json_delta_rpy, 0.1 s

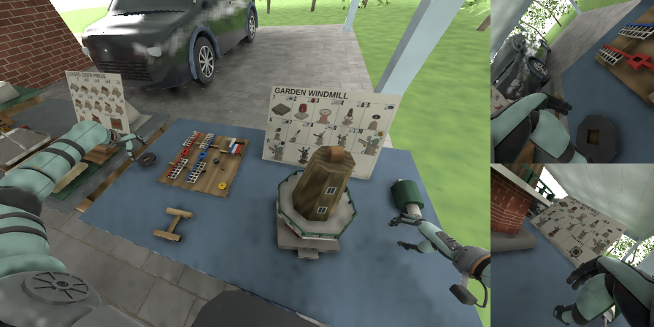R 467 -283 48, 21 34 -92, 88 35 33, 36, tips 12 15 104, 18 63 105, 3 64 105. L 512 678 85, 0 0 -100, -97 -26 0, 81, tips 13 10 103, 18 -89 104, 4 -89 105. Base. Head 20 36. Camera 196 31 551, 60 28 -75, 33 -94 -8

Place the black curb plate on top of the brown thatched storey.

{"left": {"position": {"x": 0.6, "y": 0.3, "z": -1.9}, "rotation": {"roll": 0.0, "pitch": 0.0, "yaw": 0.2}}}
